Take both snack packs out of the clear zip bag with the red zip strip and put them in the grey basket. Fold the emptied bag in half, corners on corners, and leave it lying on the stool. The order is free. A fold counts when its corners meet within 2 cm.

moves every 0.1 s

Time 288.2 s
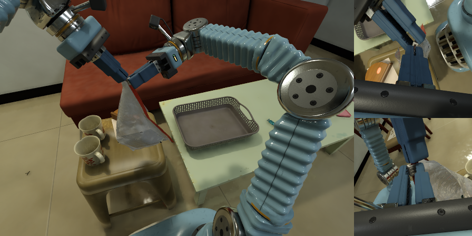C545 R475562337426527438450538577012e564546307 L471560338553584506480520404002e430543262

hold
hold
hold
hold
R501502498
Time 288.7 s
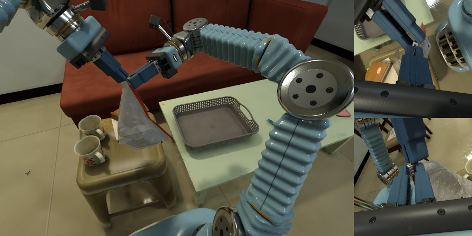C545 R475562337426527438450538577012e564546307 L471560338553584506480520404002e430543262

R504505498
R506510497
R508513497
R509515498
R510517499
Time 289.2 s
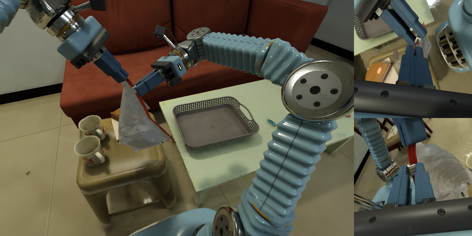C545 R478569336426527438449538577012e566546306 L471560339553584507481520404002e430543262

R513522499
R516528499
R518531499
R519533499
R519533498
